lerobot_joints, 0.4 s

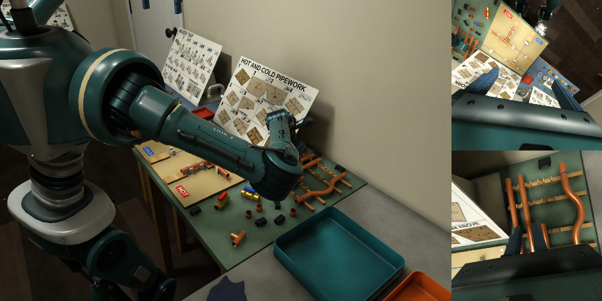R joints 32 63 -46 96 44 -64 53, 509 -426 69, 43 -17 -88, -37 -93 0, 22. L joints 120 8 -76 70 -66 115 -108, 416 1 511, 0 0 -100, 0 100 0, 110. Torso joints 471. Base. Camera -301 -658 683, 70 43 -58, 53 -85 1
{"right_j1.pos": 31.7, "right_j2.pos": 63.1, "right_j3.pos": -45.9, "right_j4.pos": 96.0, "right_j5.pos": 43.9, "right_j6.pos": -63.8, "right_j7.pos": 53.5, "right_grip.pos": 20, "left_j1.pos": 119.6, "left_j2.pos": 7.6, "left_j3.pos": -75.5, "left_j4.pos": 70.4, "left_j5.pos": -66.0, "left_j6.pos": 115.3, "left_j7.pos": -107.8, "left_grip.pos": 100, "t1.pos": 470.8, "forward.pos": 0.0, "left.pos": 0.0, "turn_left.pos": 0.0}

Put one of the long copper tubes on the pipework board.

{"right_j1.pos": 32.2, "right_j2.pos": 59.5, "right_j3.pos": -46.5, "right_j4.pos": 90.0, "right_j5.pos": 42.2, "right_j6.pos": -62.0, "right_j7.pos": 52.6, "right_grip.pos": 20, "left_j1.pos": 119.6, "left_j2.pos": 7.5, "left_j3.pos": -75.5, "left_j4.pos": 70.4, "left_j5.pos": -66.0, "left_j6.pos": 115.3, "left_j7.pos": -107.8, "left_grip.pos": 100, "t1.pos": 470.8, "forward.pos": 0.0, "left.pos": 0.0, "turn_left.pos": 0.0}
